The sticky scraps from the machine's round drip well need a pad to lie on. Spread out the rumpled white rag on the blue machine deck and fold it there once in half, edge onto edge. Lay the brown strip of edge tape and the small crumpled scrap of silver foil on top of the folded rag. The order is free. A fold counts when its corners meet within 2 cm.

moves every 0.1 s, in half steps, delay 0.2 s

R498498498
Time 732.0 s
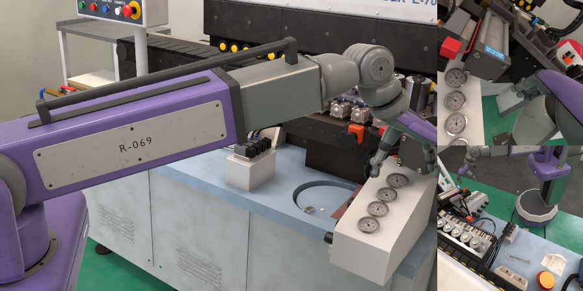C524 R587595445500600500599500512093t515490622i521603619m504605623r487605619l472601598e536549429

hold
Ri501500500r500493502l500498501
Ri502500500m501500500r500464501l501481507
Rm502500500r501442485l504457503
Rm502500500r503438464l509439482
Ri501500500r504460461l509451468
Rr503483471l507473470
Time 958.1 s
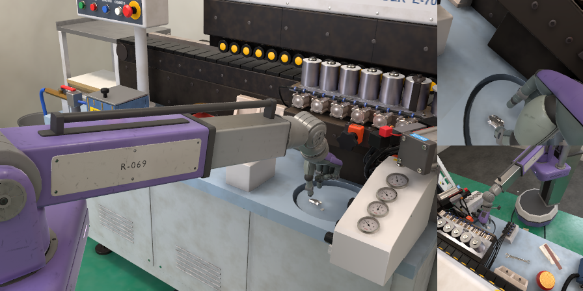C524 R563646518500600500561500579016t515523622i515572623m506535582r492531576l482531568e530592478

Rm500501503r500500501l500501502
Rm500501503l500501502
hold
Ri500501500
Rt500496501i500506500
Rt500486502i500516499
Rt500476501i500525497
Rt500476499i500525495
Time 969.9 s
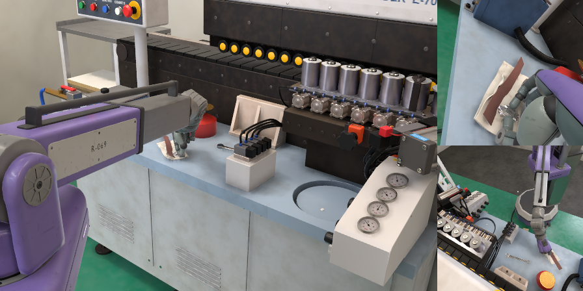C524 R470654582500600501470499595000t518533605i519560604m507533573r492529566l483530558e473599533

hold
hold
hold
hold
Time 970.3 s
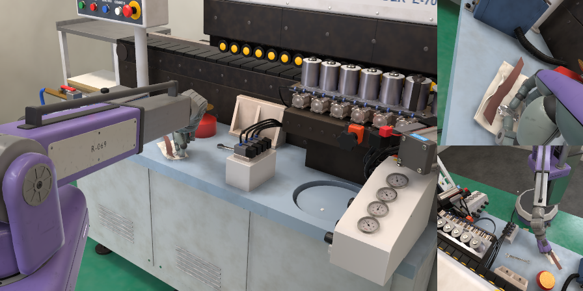C524 R470654582500600501470499596000t518533605i519560604m507533573r492529566l483530558e473599533

hold
hold
hold
Rt499503498i501495498
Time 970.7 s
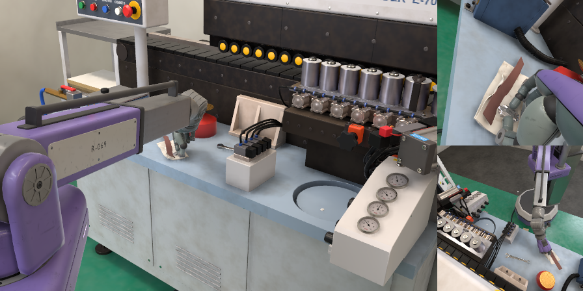C524 R470654582500600501470499596000t518533605i519560604m507533573r492529566l483530558e473599533

Rt499506496i501492496m500500501r500500499l501501502
Rt500513492i503486491m500500502r500500501
R502496500t500510495i502489494m500500501r500501500l501500501
Rt500502499i501497499m500500499r500500499l500499500
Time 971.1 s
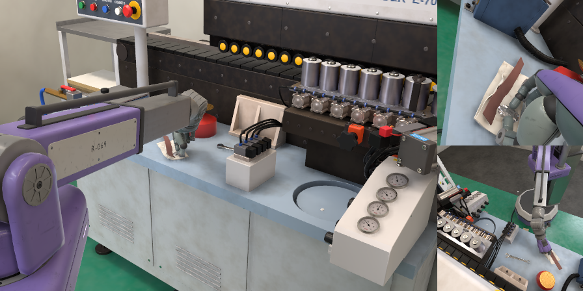C524 R470654582500600501470499596000t518533605i519560604m507532573r492529566l483531559e473599533

Rt500499500i500501500
Rl500500499
Rt500498500i500502500
Rt500498500m500500501r500500501l500500501
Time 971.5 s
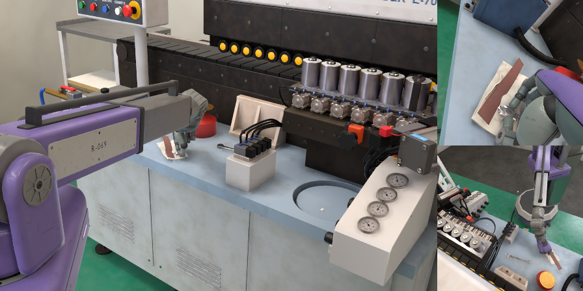C524 R470654582500600501470499596000t518533605i519560605m507532573r492529566l482530559e474599533

Rt500499499i500503500m500501503r500500505l501500505
Rt500500499m500502510r500499506l500501509
Rt500499499i499503500m500502511r500500506l500501506
R500496498t500498500i499503501m499503508r499500505l500501504
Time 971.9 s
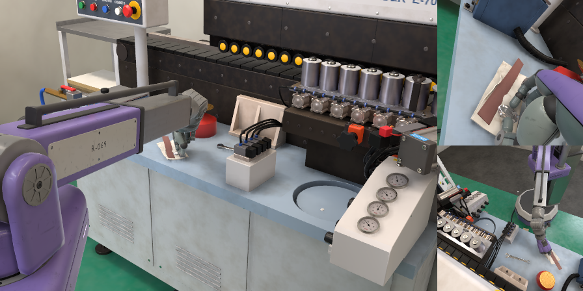C524 R470654582500600501470499595002t518531605i519563605m507533575r492529569l482530561e474599533

R500494498m499502505l500501502
R500490498t499496500i499504500r499501503l500501502
R500480498t500498500i500502500m500501502r500501502l500501502
R500458498t499495500i499504500l500501502
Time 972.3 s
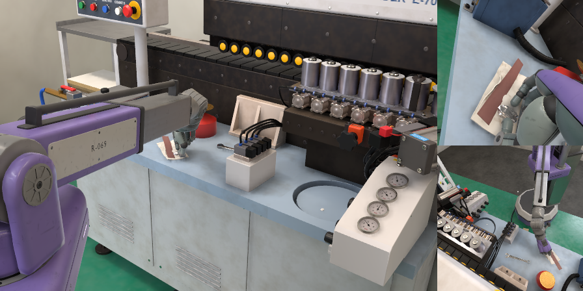C524 R470654582500600501470499596007t518529604i518566605m506536585r491529575l482531566e474599533

R499436494t500498500i500502500r500501502l500501502
R496424481502504500500t499496500i499505500r500501501
R494420463502508500500t500499500i500502500r500501501
R488422436504514500500t499496501i499504500l501500502
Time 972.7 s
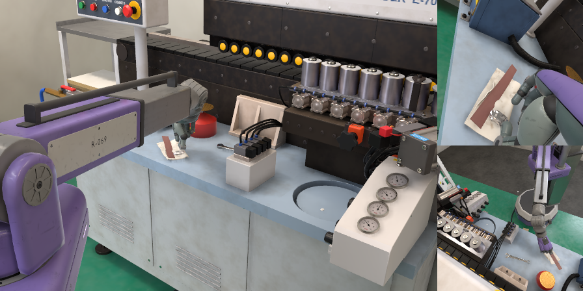C524 R470645581500600501471499596013t517525604i517570605m506536586r491530577l482532569e473593532

R486426416506518501500t500498500i500502500
R484430404508522501500t499496502i499505500
R484430400508522501500t500499501i500501500l500500501
R482430398506522503500t499496502i499504500
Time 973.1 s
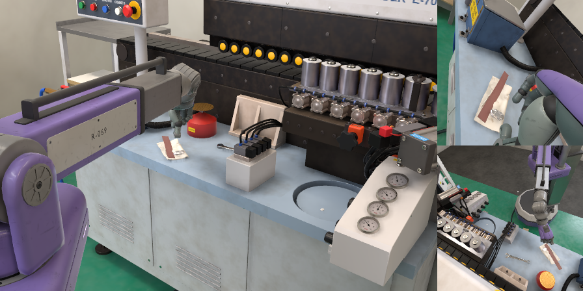C524 R468630569500600504480496598018t517522605i517574605m506536586r491531579l482532570e469581519

R484434404506522503500t500498500i500502500
R486446420504518500500t499495501i499505502
R490460441504514500500t499492505i499505506
R493478467t499492508i499505509
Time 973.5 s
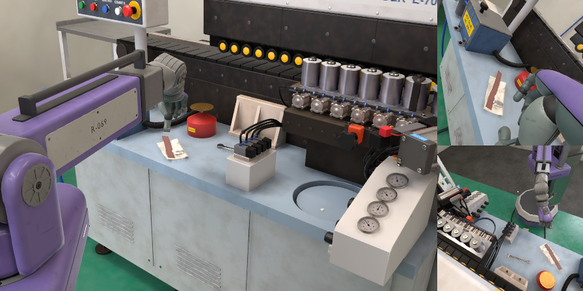C524 R464617550500600509496491599024t516518606i516578605m506536586r491531579l482532570e462571496

R497492488t499495506i499505507
Rt500497503i500504504
Rt500499502
Rt500499501
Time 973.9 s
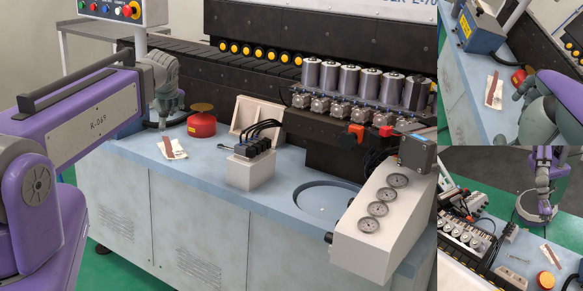C524 R463613544500599511500489599034t515511613i515584614m506536586r491531579l482532570e458567487

hold
hold
hold
hold
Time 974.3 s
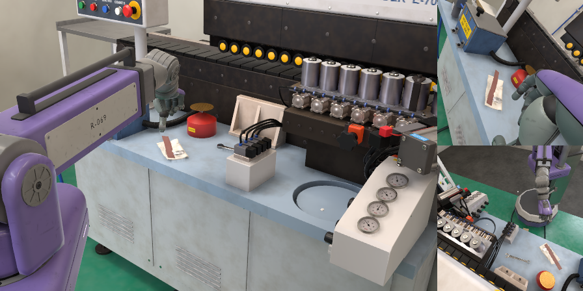C524 R463613544500599511500489599037t515509615i515586615m506536586r491531579l482532570e458567487

hold
hold
hold
hold
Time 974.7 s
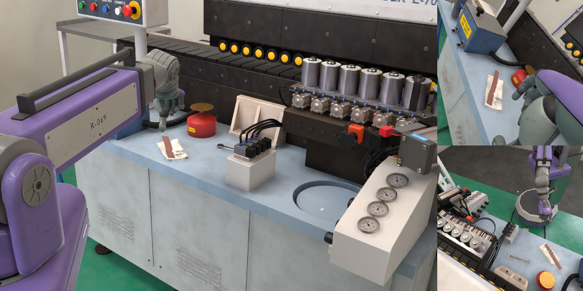C524 R463613544500599510500490599037t515509614i515586615m506536586r491531579l482532570e458567487

done
